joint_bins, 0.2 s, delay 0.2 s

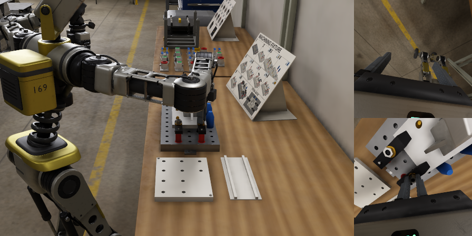R joints 83 74 -82 113 89 -92 -73, 388 -337 97, 0 0 -100, 93 37 0, 16. L joints 89 80 -70 126 101 -105 48, 322 321 181, 0 0 -100, 0 -100 0, 110. Torso joints 431. Base. Camera -603 -1215 690, 64 65 -41, 72 -70 2

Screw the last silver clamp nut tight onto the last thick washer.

134 128 121 128 129 130 217 0 128 128 128 128 128 128 128 255 128 128 128 128
